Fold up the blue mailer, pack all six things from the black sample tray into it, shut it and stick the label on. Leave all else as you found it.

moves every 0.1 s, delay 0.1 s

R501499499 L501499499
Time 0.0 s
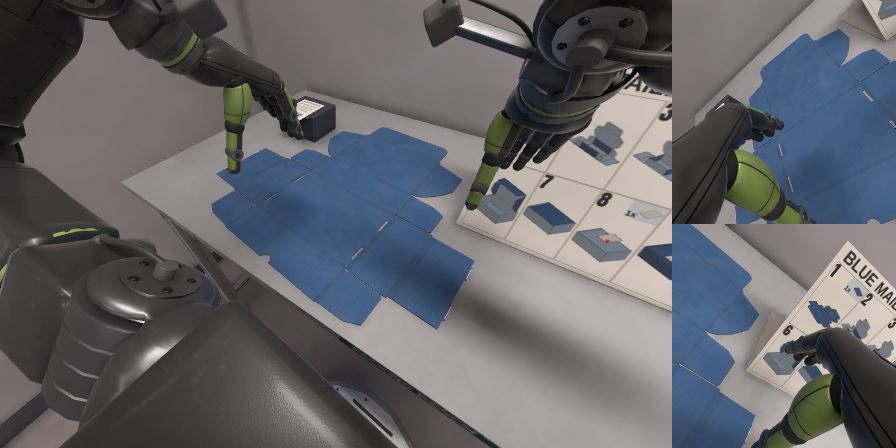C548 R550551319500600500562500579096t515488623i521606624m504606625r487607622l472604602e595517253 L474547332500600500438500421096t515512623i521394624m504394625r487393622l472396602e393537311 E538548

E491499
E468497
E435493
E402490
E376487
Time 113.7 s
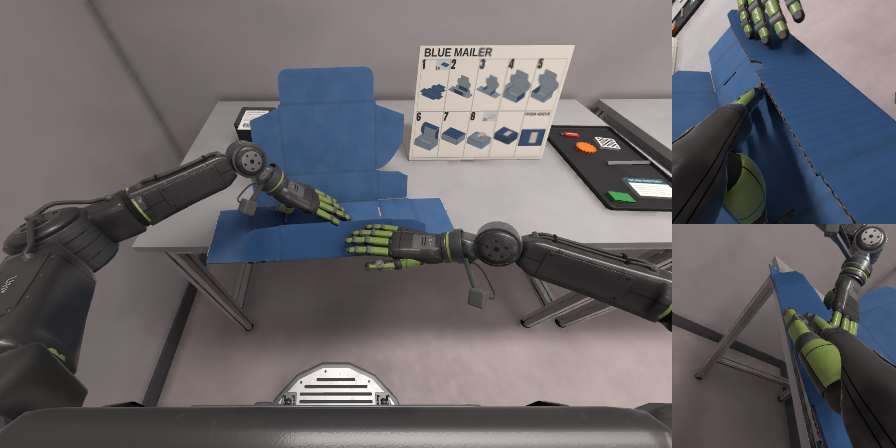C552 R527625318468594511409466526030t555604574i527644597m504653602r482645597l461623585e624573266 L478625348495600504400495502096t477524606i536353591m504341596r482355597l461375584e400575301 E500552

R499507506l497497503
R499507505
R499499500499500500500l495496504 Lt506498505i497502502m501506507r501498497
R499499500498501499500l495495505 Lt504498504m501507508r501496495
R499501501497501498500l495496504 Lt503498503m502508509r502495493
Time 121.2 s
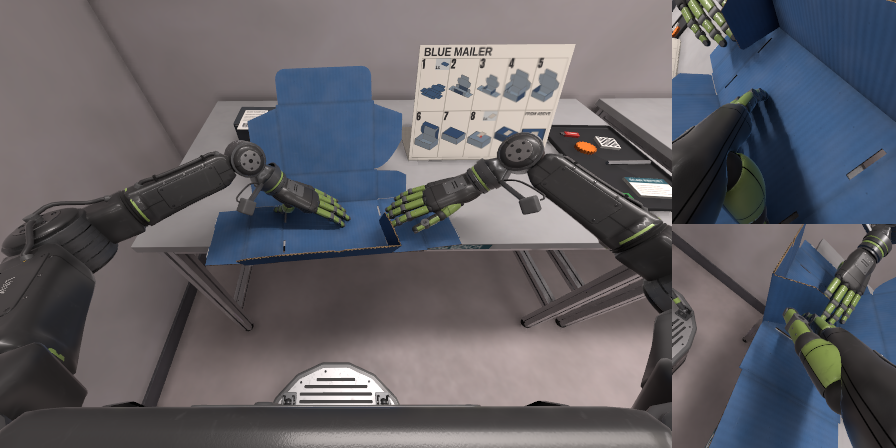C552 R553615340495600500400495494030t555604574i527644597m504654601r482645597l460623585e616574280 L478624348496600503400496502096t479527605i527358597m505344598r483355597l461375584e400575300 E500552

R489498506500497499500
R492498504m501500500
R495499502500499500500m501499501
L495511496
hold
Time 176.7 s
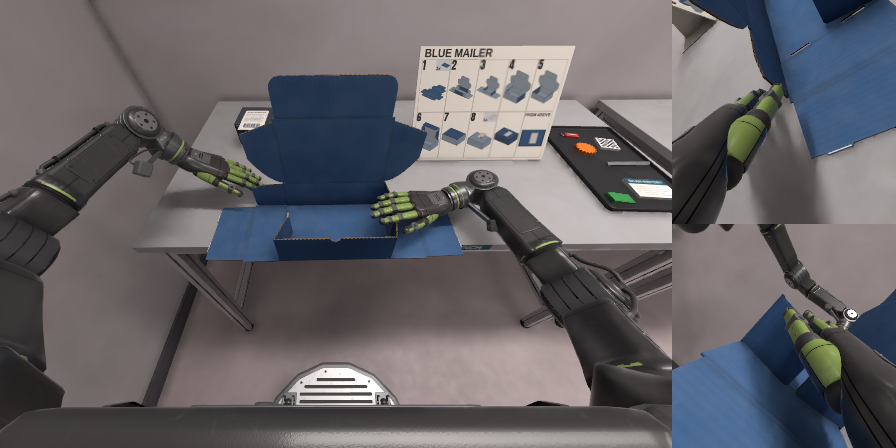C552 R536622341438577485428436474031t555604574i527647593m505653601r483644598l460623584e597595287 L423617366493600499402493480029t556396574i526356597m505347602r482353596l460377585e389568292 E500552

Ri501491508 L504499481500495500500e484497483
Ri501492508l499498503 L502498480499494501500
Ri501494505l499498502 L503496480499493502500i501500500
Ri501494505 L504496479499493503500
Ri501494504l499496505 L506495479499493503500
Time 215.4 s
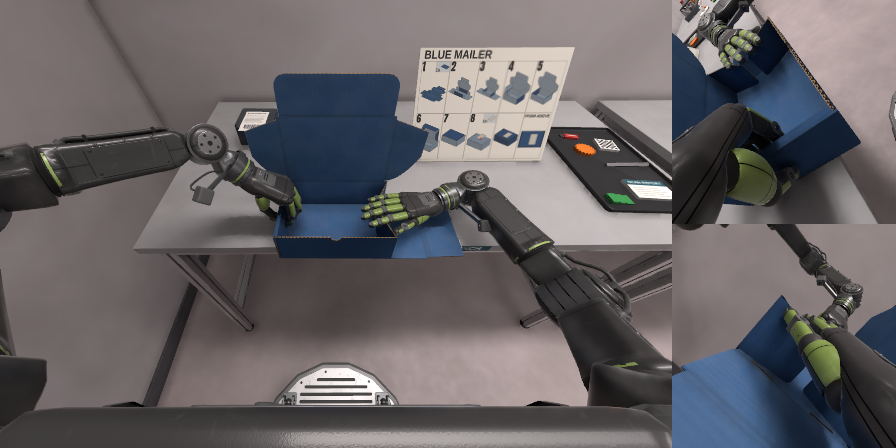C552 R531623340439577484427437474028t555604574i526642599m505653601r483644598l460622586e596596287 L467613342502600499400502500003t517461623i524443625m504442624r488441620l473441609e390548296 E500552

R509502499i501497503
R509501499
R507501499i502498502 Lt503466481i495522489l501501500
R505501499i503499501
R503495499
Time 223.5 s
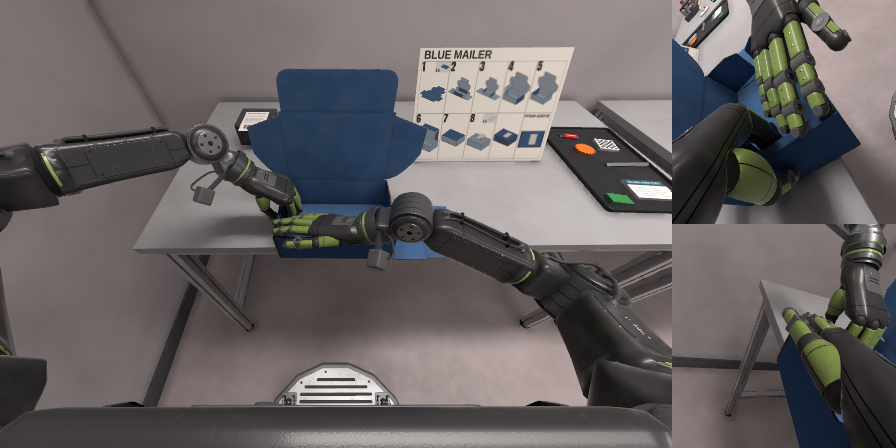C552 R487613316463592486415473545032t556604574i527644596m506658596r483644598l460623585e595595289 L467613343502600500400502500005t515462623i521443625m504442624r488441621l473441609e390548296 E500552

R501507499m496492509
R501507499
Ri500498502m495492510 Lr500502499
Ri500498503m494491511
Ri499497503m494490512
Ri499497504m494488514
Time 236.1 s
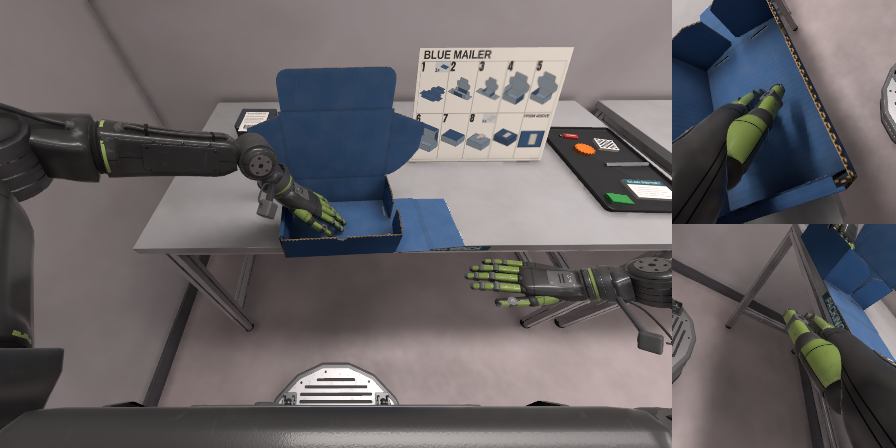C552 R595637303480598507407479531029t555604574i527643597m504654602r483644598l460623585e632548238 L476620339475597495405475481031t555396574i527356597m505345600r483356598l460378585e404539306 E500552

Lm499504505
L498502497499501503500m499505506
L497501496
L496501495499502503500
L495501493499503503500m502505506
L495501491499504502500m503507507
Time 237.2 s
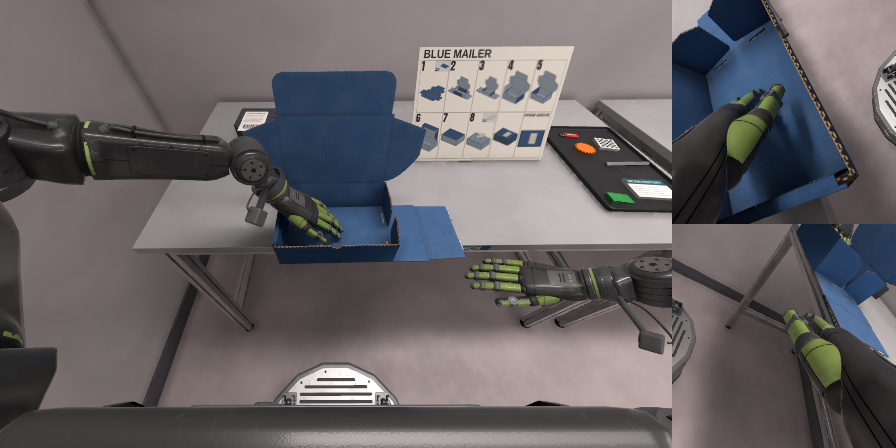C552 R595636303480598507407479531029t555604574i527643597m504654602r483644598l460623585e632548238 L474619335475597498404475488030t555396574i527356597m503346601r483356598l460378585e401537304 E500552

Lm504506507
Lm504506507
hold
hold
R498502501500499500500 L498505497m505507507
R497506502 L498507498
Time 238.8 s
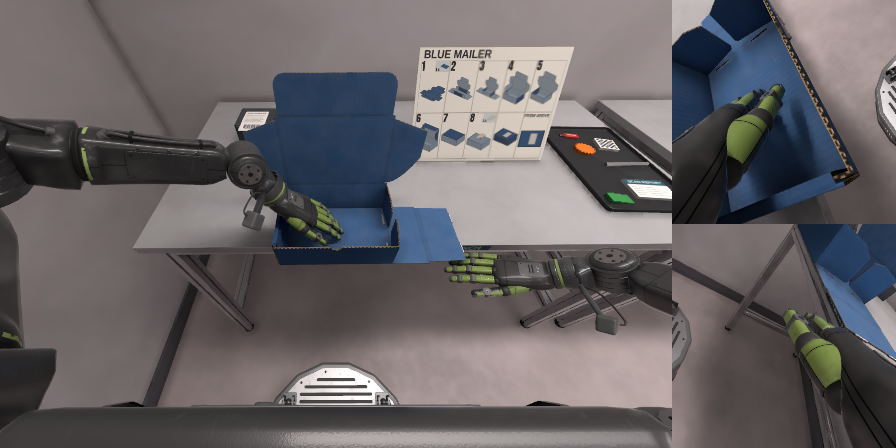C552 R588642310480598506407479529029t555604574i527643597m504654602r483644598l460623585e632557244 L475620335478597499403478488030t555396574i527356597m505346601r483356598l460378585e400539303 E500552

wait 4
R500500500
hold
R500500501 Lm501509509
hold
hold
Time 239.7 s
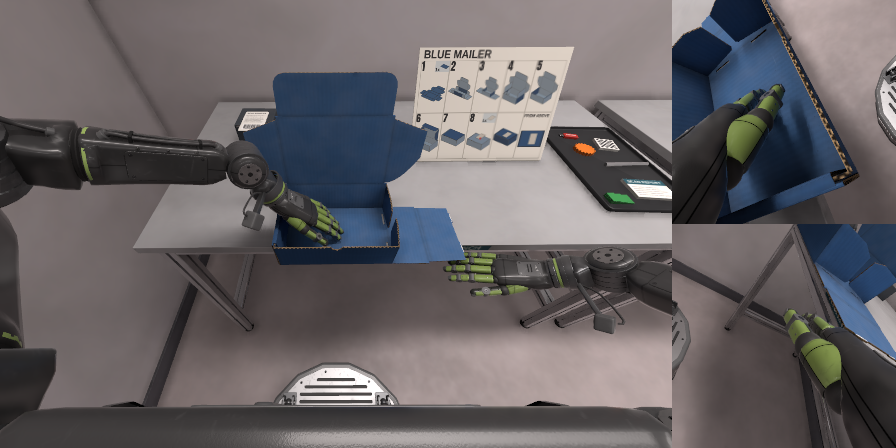C552 R587642311480598506407479529029t555604574i527643597m504654602r483644598l460623585e632557244 L475620335478598499403478488030t555396574i527356597m505346602r483356598l460378585e400539303 E500552

hold
R500496500 Lm501509510
R500493500
R500489500
R500486500500500501500 Lm501509509
R500484501 Lm501508508
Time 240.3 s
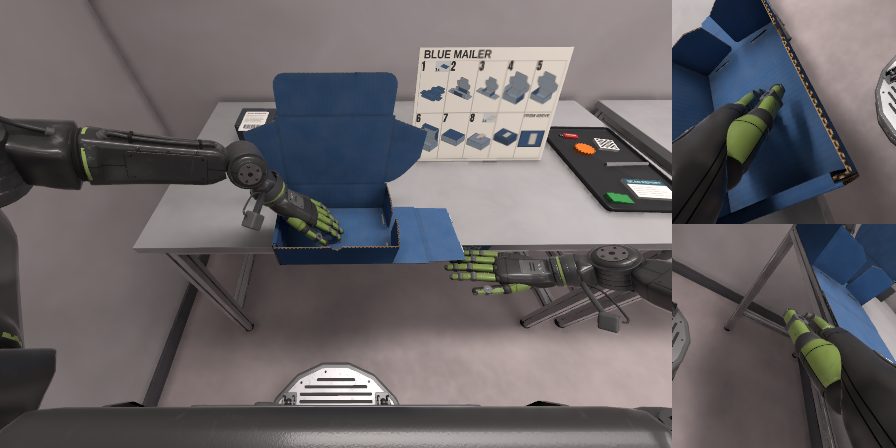C552 R588638310480598506407479529029t555604574i527643597m504654602r483644598l460623585e632555243 L475620335478598499403478488030t555396574i527356597m504346602r483356598l460378585e400539303 E500552

R500484502501500502500
R499484503501500502500r500501499 Lm502509509
R498483503500499502500
R497483504500499503500
R496484505501499503500r499501499 Lm502510510
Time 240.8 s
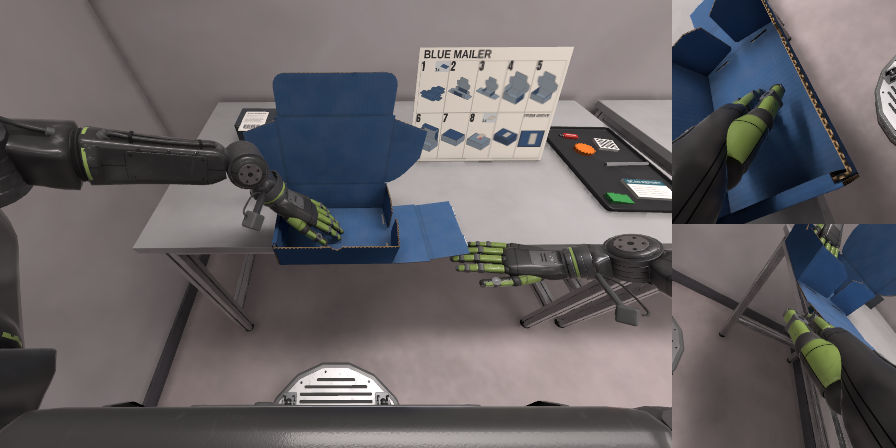C552 R587631311477597507407476528029t555604574i527643597m504654602r483645598l460623585e632552242 L475620335478598499403478488030t555396574i527356597m504346601r483356598l460378585e400539303 E500552

R495484506501498503500
R494484507501498503500r500499500
R495485508501498503500r500499501
R495486509500497502500m499501498
R495487510500497502500
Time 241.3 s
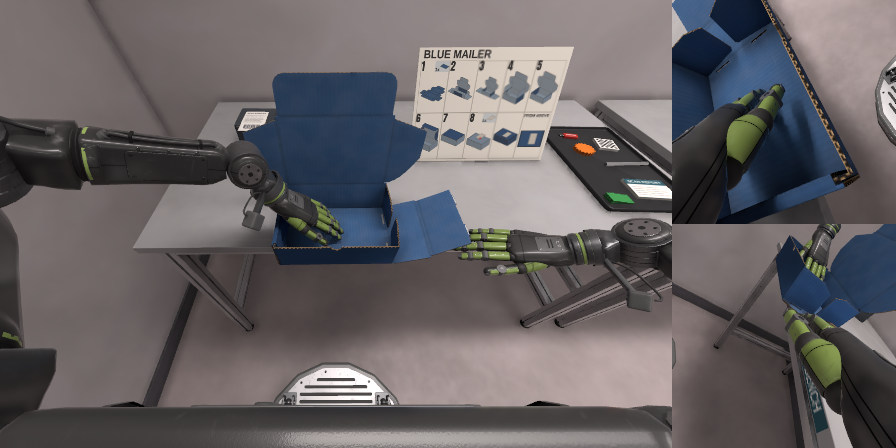C552 R585623315471596508408470524029t555604574i527643597m505652603r482645597l460623585e632552242 L475620335478598499403478488029t555396574i527356597m504347602r483356598l460378585e400539303 E500552

R494489510500497503500m499503497
R494489510501496503500m499502498
R493490511501496503500m499503497
R492490512500496502500
R491490513500496502500m499503496
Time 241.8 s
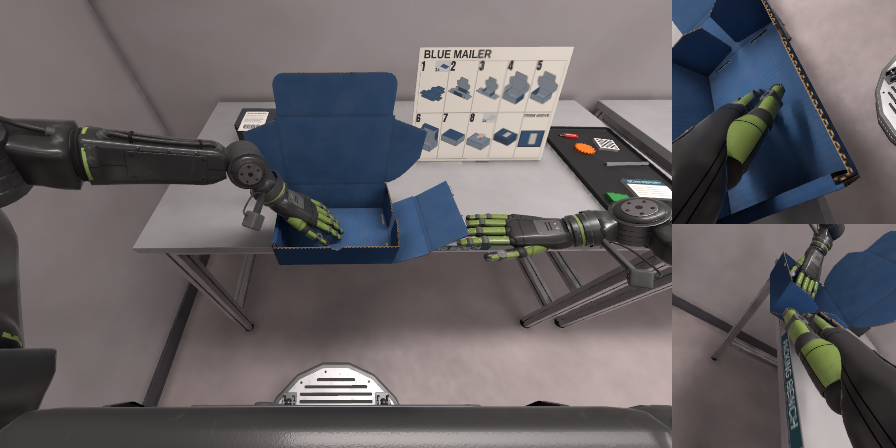C552 R582617320467594507408466517029t555604574i527643597m504652604r482645598l460623585e631557247 L475620335478598499403478488029t555396574i527356597m504347602r483356598l460378585e400539303 E500552

R492490512500496502500m499503496
R492491511500497502500
R492491511501497502500m499502497e497504513
R491491511501496502500 Lm501509509
R491491511500496502500
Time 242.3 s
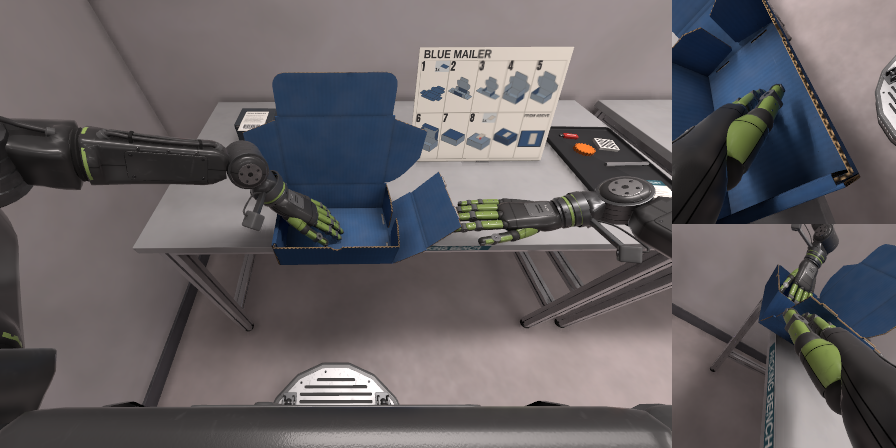C552 R578612326463593504408462511030t555604574i527643597m504654601r482645598l460623585e630562254 L475620335478598499403478488029t555396574i527356597m504347602r483356598l460378585e400539303 E500552

R491492511500496501500m500501499
R490492512500496501500
R490493512500497501500
R492494509500497501500
R494495506m500501500
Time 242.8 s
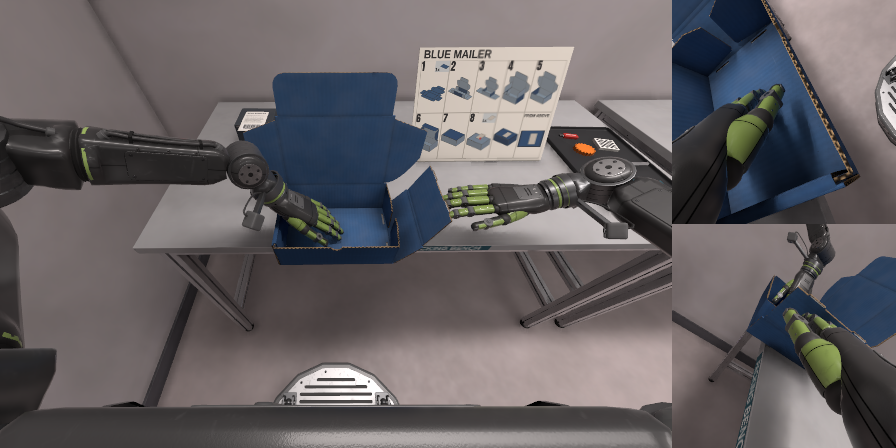C552 R573608332460592502408460503030t555604574i527643597m504654601r482645598l460623585e627566262 L475620335478598499403478488030t555396574i527356597m504347602r483356598l460378585e400539303 E500552

R497497504
R499499501500500500500m499500500 Lm501509510
Rm499499500
hold
hold
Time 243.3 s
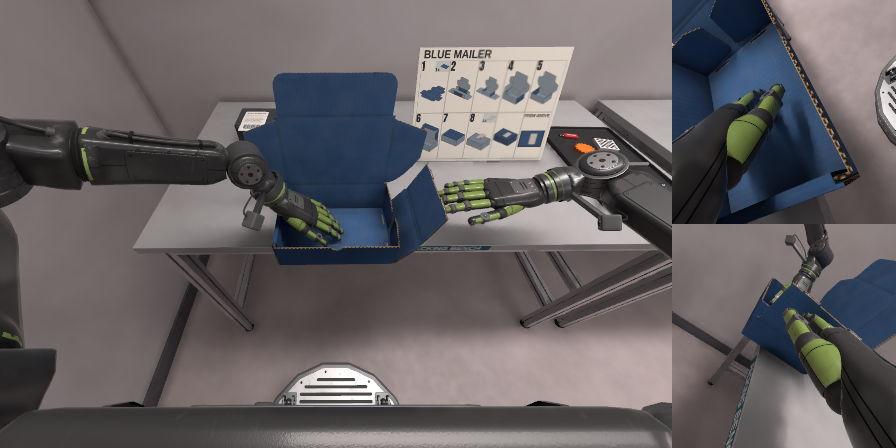C552 R572607334459591501409459502030t555604574i527643597m504654602r482645598l460623585e626567265 L475620335478598499403478488030t555396574i527356597m504346602r483356598l460378585e400539303 E500552

Rt501500500m501500500 Lm501509509
Rt511492505i499496505m501498503
Rt523467520i497485515m500488511r501495506l501499501
Rt513438538i495476520m500475517r503485514l504494506 Lm501509510
R499499500t480415544i495469520m500463518r504473519l507492509
Rt442414530m500468512r504471517l510486513 L498507497
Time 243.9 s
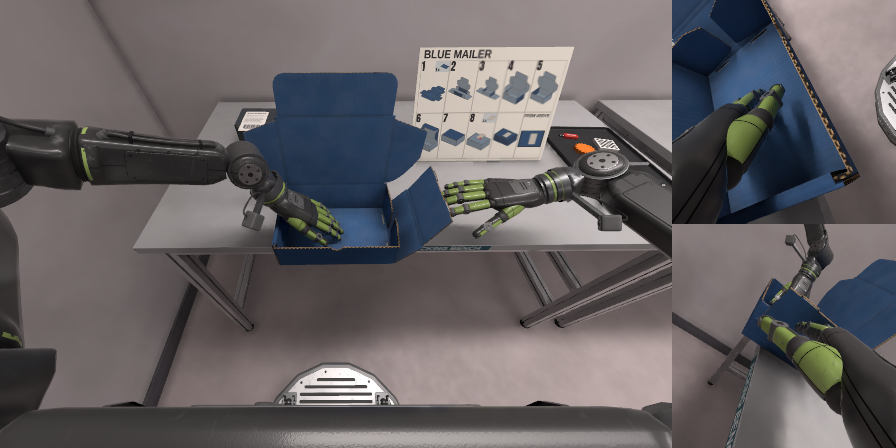C552 R572607334459591501409459502045t576574594i524630611m504640613r483639604l461621587e626567264 L475620334478598499403478488030t555396574i527356597m504346601r483356598l460378585e400539303 E500552

Rt446444513i499487507m500479506r502483509 Lm501508508
Rt467470499m500488502r501488504l504494505 Lm501508509
Rt488489497l502495503 Lm501508508
Rt495496498m500496500
Lm501510510
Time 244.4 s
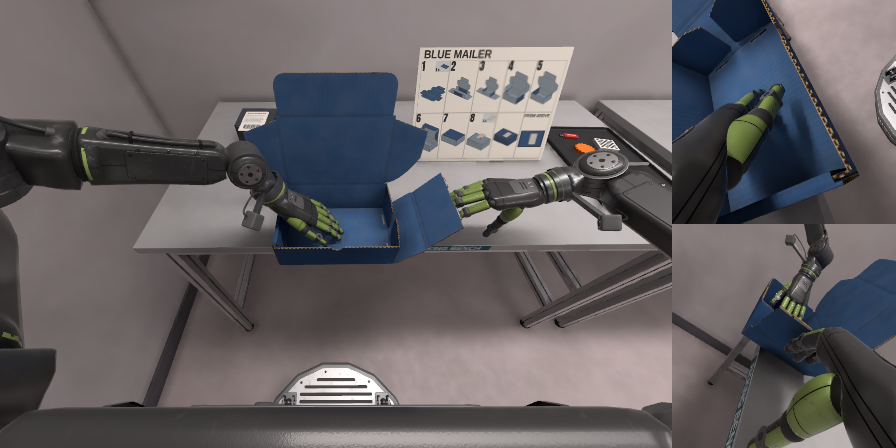C552 R572607334459591501409459502096t518489624i521606624m504604626r487608621l471607600e626567265 L475620334478598499403478488030t555396574i527356597m504346601r483356598l460378585e400539303 E500552

Rt499505501i500492501m500493499r500493500l501496503 Lm501509508
R498497500t500517502i500483502m500488500r500487500l500491505
R496495501t500517501i500484501m500488500r500487500 L497508497497501507500m501508507
R494492502t500513500i500487500m500489500r500487500l500494503 Lm501508506
R491490502t500503500i500496500m500495500r500494500l501493503 Lm501507505
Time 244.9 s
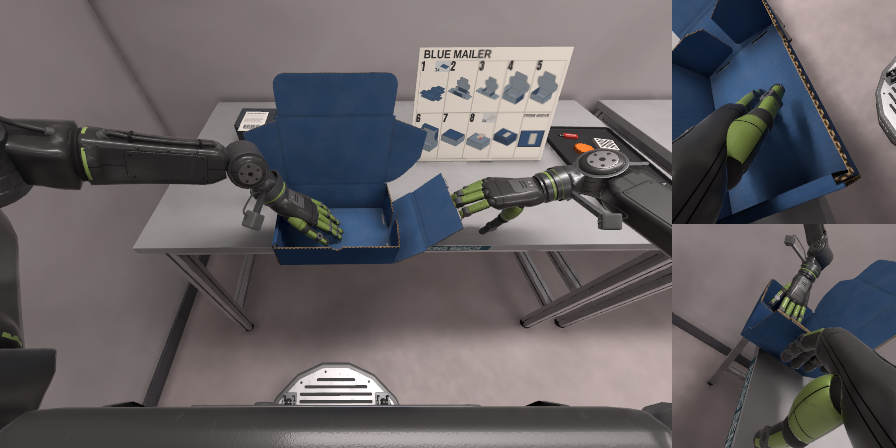C552 R571606334459591501409459502074t515502625i521591626m504591625r487595621l472597606e626567265 L475620335479598499403479488029t555396574i527356597m504348604r483356598l460378585e400539303 E500552

R490489503t500503500m500499500r500493500l501491503 Lm501506504
R489489503t500509500i500497500m500499500 L497507497
R488489502t500517499i500492500m500497500 Lm501505504
R488488502t501524497i499488499m500494499 Lm501504504
R488488502t500495500i500501500m499500500
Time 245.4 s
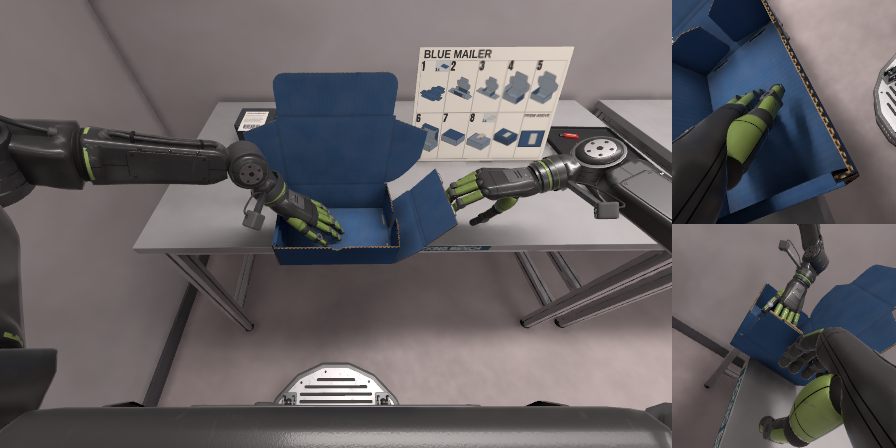C552 R566600336459591501409459502054t515514624i521583625m504584625r487585621l473587610e625566267 L475620334477597498403477489030t555396574i527356597m504346599r483356598l460378585e400539303 E500552

R487489502 Lm502509511
R487489502m499504500
R488489502m500503500 Lm502510512
R488489502
R487490501500499500500 Lm501510511
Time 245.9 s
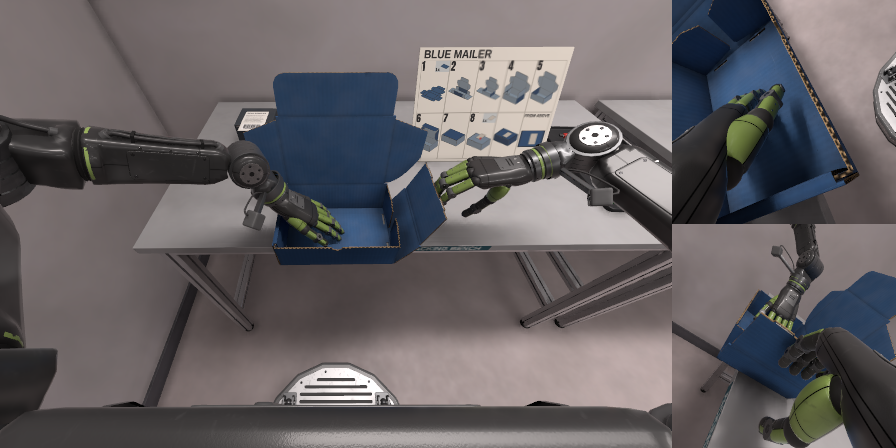C552 R559595337459591501409459502059t515510624i521584625m504584625r487585621l473587610e624566270 L475620334477597498403477489030t555396574i527356597m504345599r483355598l460378585e400539303 E500552

R486491501500498501500m500502500 Lm501508509
R486492501 Lm501508510
R486492501500499501500 Lm501509510
R486492501500498501500 Lm501511512
R486492501
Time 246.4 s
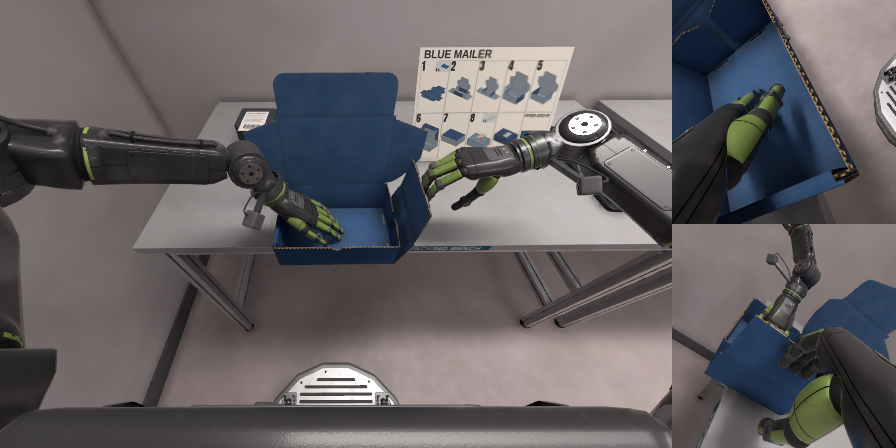C552 R552590338458591500409458500060t515509624i521584625m504585625r487585621l473587610e621567275 L475620334478597498403478489030t555396574i527356597m504345600r483355598l460378585e400539303 E500552

R486492501e497496507
R486492500
R485493500m500501501 Lm501511511
R484495500
R484496500m501500501
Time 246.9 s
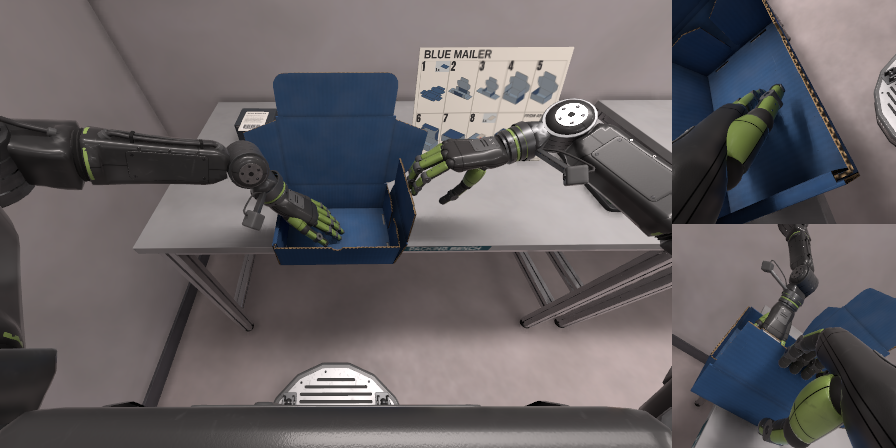C552 R545587339458591499409458499060t515509624i521584625m504585625r487585621l473587610e620566278 L475620334478598498403478489030t555396574i527356597m504346601r483355598l460378585e400539303 E500552

R483498500 Lm501511511
R483500499
R484501499m500500499 Lm501512511
R485503499500500499500
R485506499500500498500 Lm501512512
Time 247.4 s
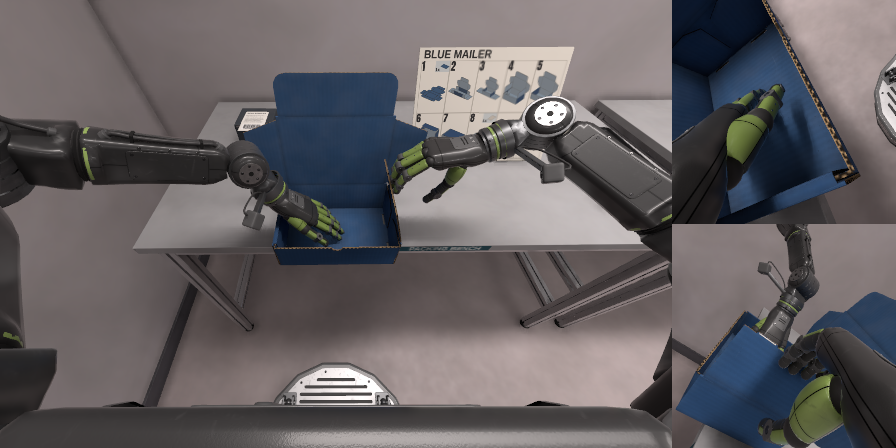C552 R536586339458591499409458499059t515509624i521584625m505584626r487585621l473587610e617567281 L475620334478598498403478489030t555396574i527356597m504346601r483355598l460378585e400539303 E500552

R486508499501500498500i500501500 Lm501512512
R487510499
R488511500500500498500 Lm501512512
R490511500i500501500
R491510500500500498500
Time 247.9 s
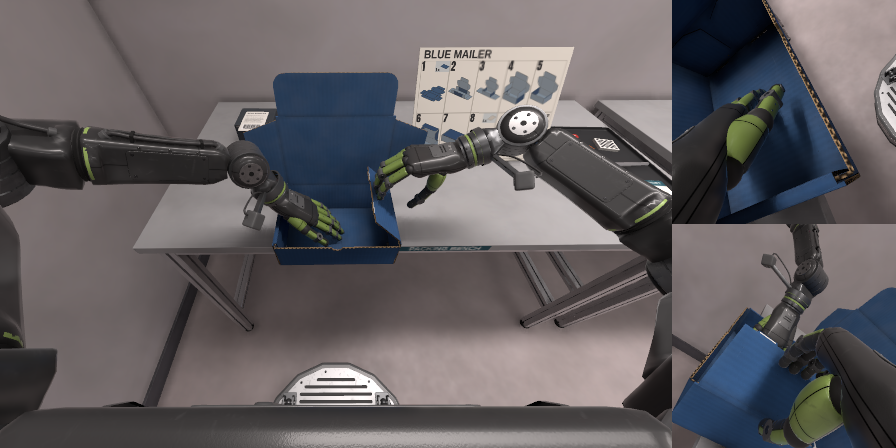C552 R528591339461592499408461499060t515509624i521584625m505585625r487585621l473587610e614569285 L475620335478598498403478489030t555396574i527356597m504346601r483355598l460378585e400539303 E500552

R494508499
R496506499
R497503499501500499500
R499501499m499500500 Lm501512513
hold
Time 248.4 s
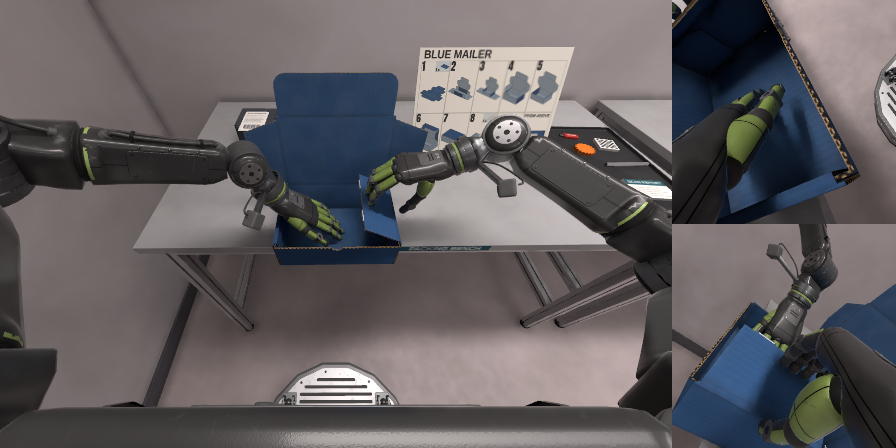C552 R526595339462593499407462498061t515509624i521585625m504585625r487585621l473587610e613570286 L475620334478598498403478489030t555396574i527356597m504346601r483355598l460378585e400539303 E500552

Ri500499500
Lm501511512
Lm501512512
Ri500498500
R499502500e500497500
R499504500500500500500 Lm501511511
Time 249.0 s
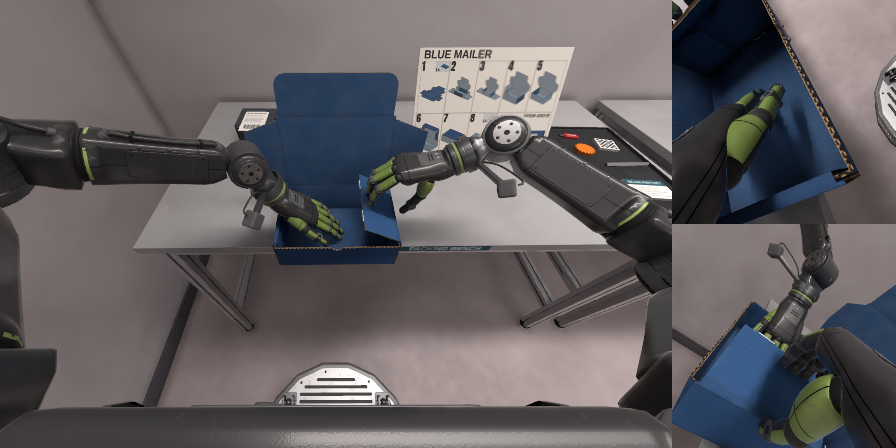C552 R526595339462593500407462498060t515509624i521585625m504585625r487585621l473587610e613570286 L475620335478598498403478489030t555396574i527356597m504346602r483355598l460378585e400539303 E500552

R499507500500500501500m501499501 Lm501512511
R499510500i500499501
R499510500500500501500 Lm501511510
R499511500500500501500i500501500 Lm501513511
R499511499 Lm501513512
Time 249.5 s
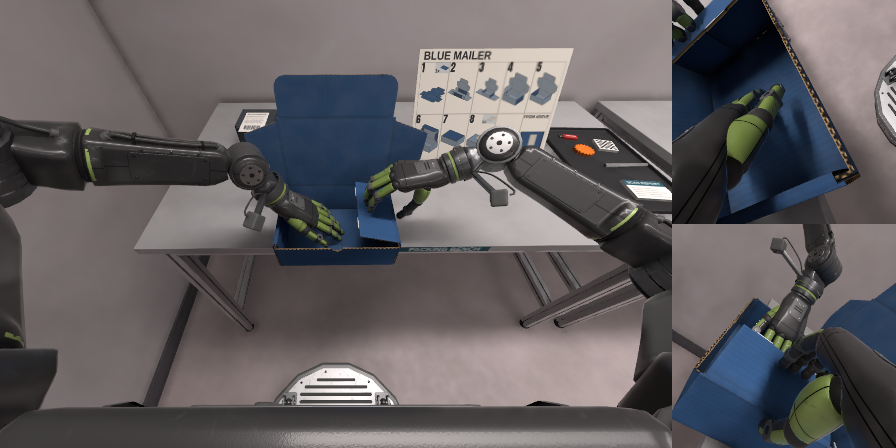C552 R526600339460592500408460498060t515509624i521583626m504586626r487585621l473587610e613572285 L475621334478598498403478489030t555396574i527356597m504346601r483355598l460378585e400540303 E500552

R499510498m500497499 Lm501514513
R498510499500500496500 Lm501511511
R498510499500500493500m500496499 Lm501512512
R498509500500500492500
R498509500500500492500
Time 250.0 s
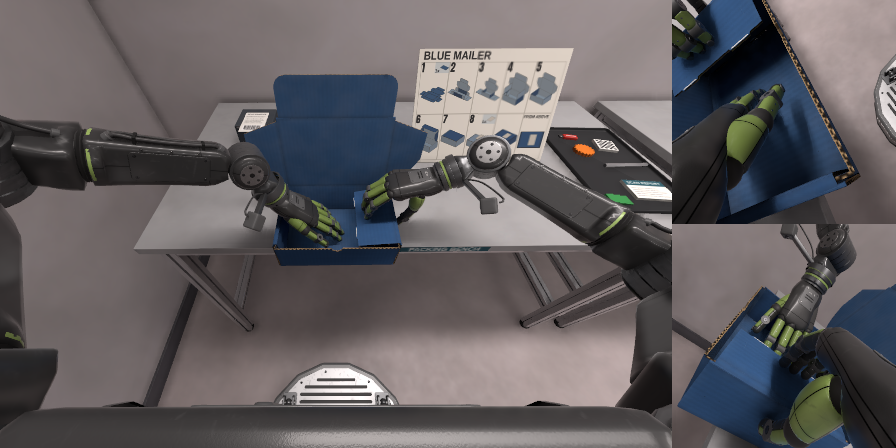C552 R525606339466594500406466498060t515509624i521584625m504584625r487585621l473587610e612574286 L475621334478598498403478489030t555396574i527356597m504346601r483355598l460378585e400540304 E500552

R498509500500500494500
R498508499500500495500m499499501 Lm501513513
R498507499500500496500m499500501
R499505499 Lm501514514
R500503499500500499500
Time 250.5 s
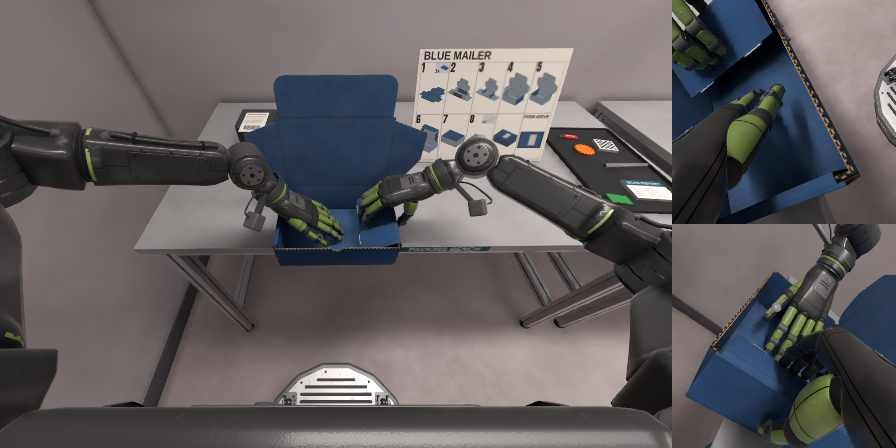C552 R524610339475597499403475498060t515509624i521584625m504584625r487585621l473587610e610573288 L475621334478598498403478489030t555396574i527356597m504346601r483355598l460378585e401540304 E500552

hold
R500500500500500499500
Rm501499500
R500500500500500499500t500505500i500495500r500495500l500497500
R504501499500500496500 Lm501513513
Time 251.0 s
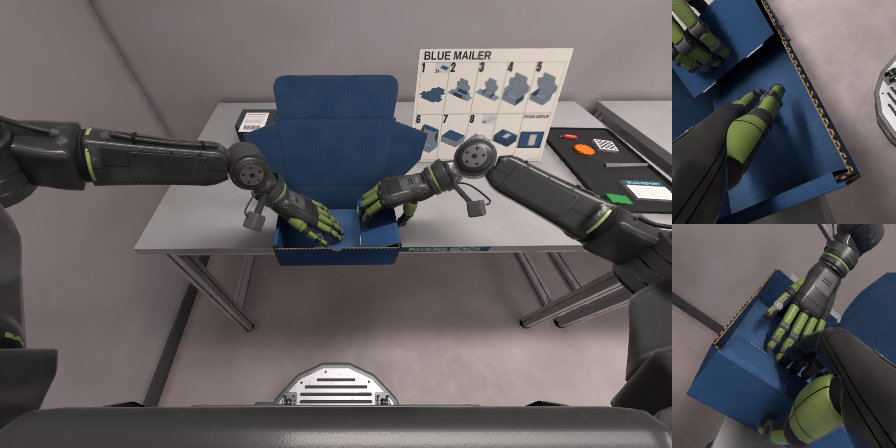C552 R525611339476597499403476498060t515509624i521584625m504584625r487585621l473587610e610573288 L475621335478598498403478489029t555396574i527356597m504347602r483355598l460378585e400540303 E500552

R508502499500500493500t500505500i500501500r500495500l500497499
R509503499500500491500t500504500i500501500r500495500l500497499
R509503499501500490500t500504500r501500500l500497500e501489504
R508503499501500489500t500504500m500499500l500495500
R507502500500500489500t500504500l500494500
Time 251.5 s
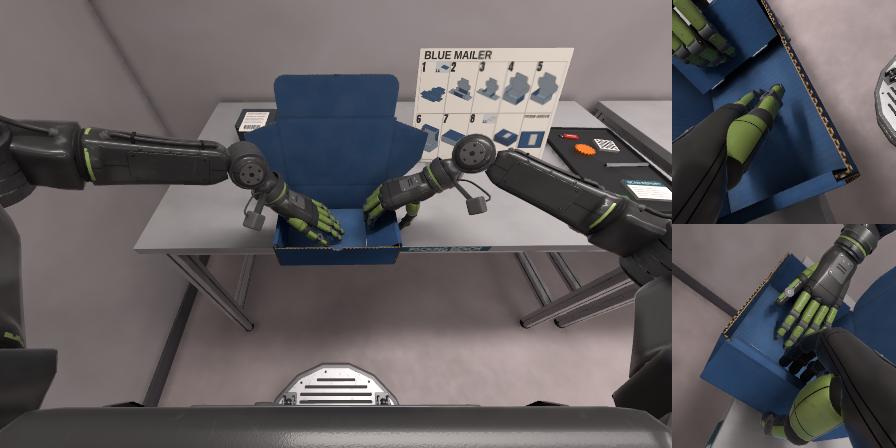C552 R529612339490599500401490498053t516517624i521585625m504584626r487582622l473581609e610569289 L475620334478598498403478489030t555396574i527356597m505346602r483355598l460378585e401539303 E500552

R504500500500500493500t499503500i500500499r500499500
Rt499503500i500500499m500499500r499500500l500495500
Rt500503500i500500501l500495500
Rt500503500i500500501l500495500
Rt500503500l500501500 Lm501513513
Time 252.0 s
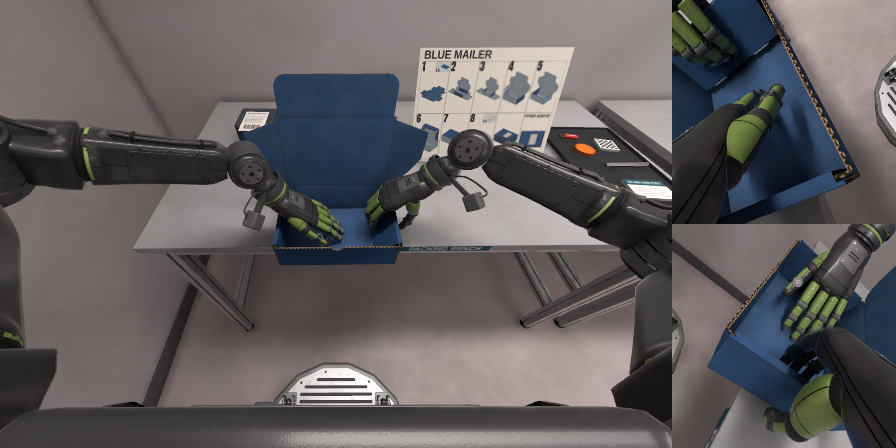C552 R530612339498600500400498498048t515522624i521586626m504585626r487583622l472574609e609567291 L475620334478598498403478489030t555396574i527356597m504346602r483355598l460378585e400539303 E500552

Rt500503500i500501500l500501500
Rt500503500r501500500 Lm501513512
Rt500503500 Lm501514513
Rt500503500i500501500m500499500 Lm501513512
Rt500503500i500502500
Rt500503500
Rt500503500
Rt500503500i500502500
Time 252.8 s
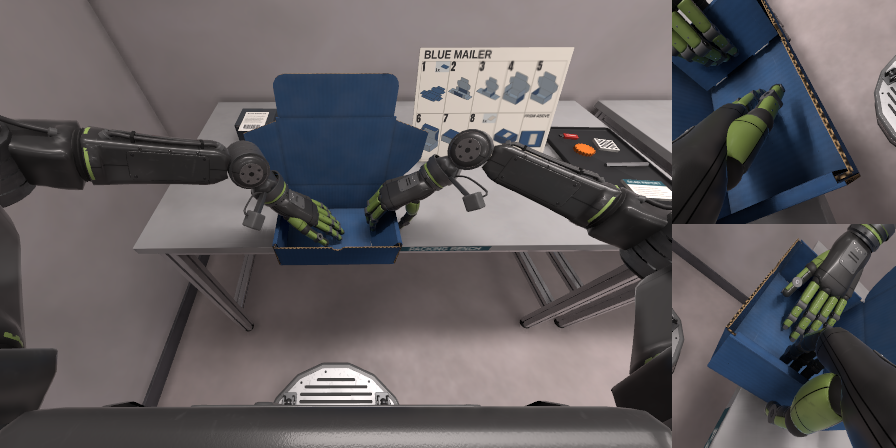C552 R530612339498600500400498498044t515528624i521588626m504585626r488583622l473575609e609567291 L475620334478598498403478489030t555396574i527356597m504347602r483355598l460378585e400539303 E500552

Rt500503500
hold
Rt500502500i500502500 Lm500513513
Rt500502500
hold
Rt500502499i500498500m500498499l500510500
Rt500503498i500497500 Lm501514513
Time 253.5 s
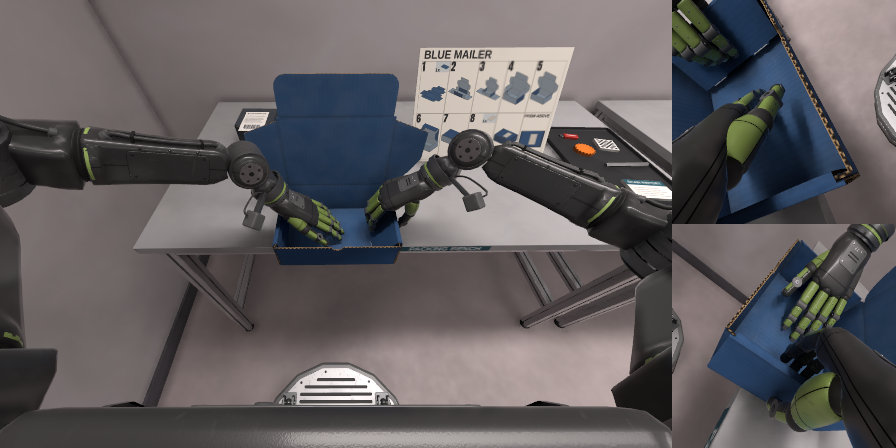C552 R530612339498600500400498498041t516533624i521592626m504585626r488583622l473575609e609567291 L475620334478598498403478489030t555396574i527356597m504346602r483355598l460378585e400539303 E500552

Rt500504498i500497500m500497499
Rt500502499
hold
hold
hold
Rl500499500
hold
hold
hold
Rl500501500
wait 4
Lm501513513
hold
hold
Lm501513513
hold
Lm501513512
Lm501512512
Lm501513512
hold
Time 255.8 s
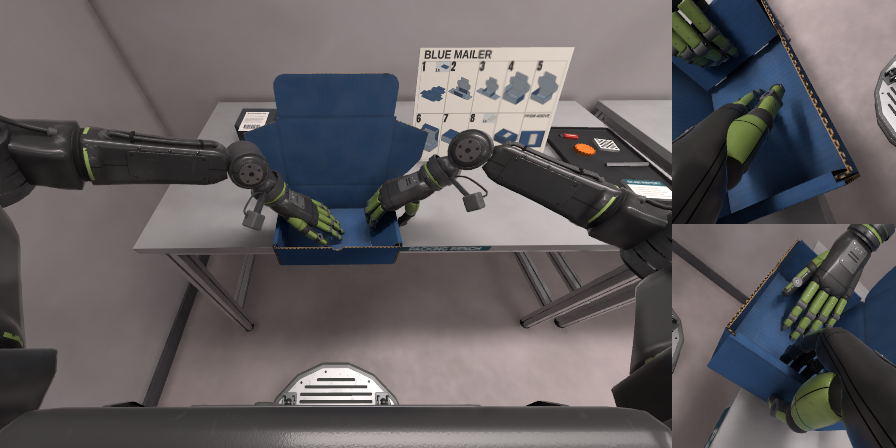C552 R530612339498600500400498498036t516536623i521588626m504585625r488583622l473585609e609567291 L475620334478598498403478489030t555396574i527356597m504346602r483355598l460378585e400539303 E500552

hold
hold
hold
hold
hold
Lm501513513
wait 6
Ri500485500m500488501r499488500l499489501
Ri501489502l498484501 Lm501514513
Rt500502500i502492502l499484501
R501499500t500504499i503492501m500497500r500497500l500486499
Rt500505499i501492501l501488499
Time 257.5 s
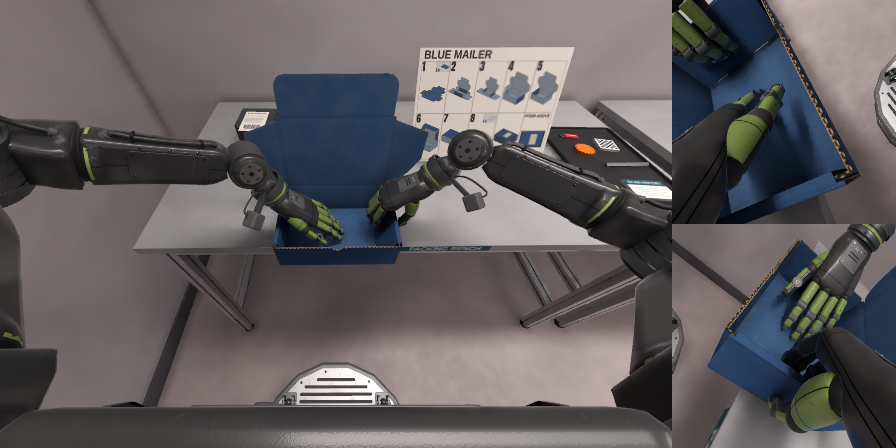C552 R530613339498600500400498498027t516536623i522578628m504577627r487574622l471570610e609567291 L475620334478598498403478489030t555396574i527356597m504347602r483355598l460378585e400539303 E500552

Rt500501500i499490500m500496499r500497500l502486498
Ri498490500l502486497
Ri497486498l503486496
hold
hold
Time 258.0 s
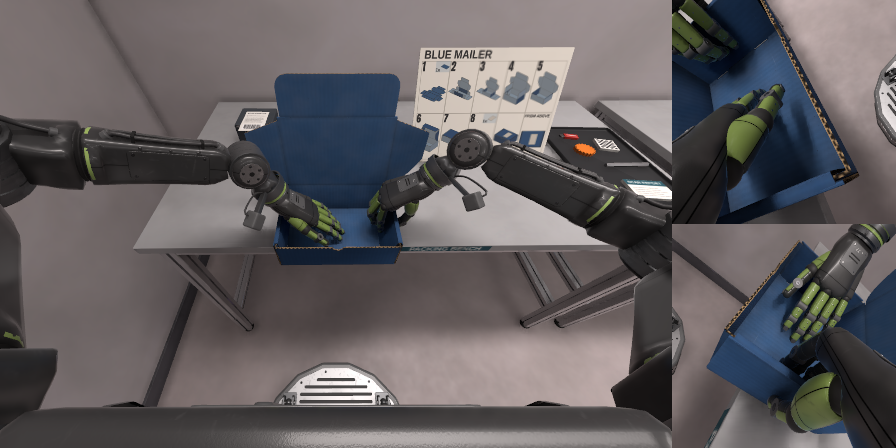C552 R530612339498600500400498497021t516534624i522568629m504572626r487571622l470560610e609567291 L476620334478598498403478489030t555396574i527356597m504346601r483355598l460378585e401539303 E500552

Rt500505499
Lm502515515
Rt500498500i500488497m500494499r501494500l502498500 Lm502516515
hold
Rm500495500r501494500 Lm502517516
Rm500496500r500494500 Lm502517516
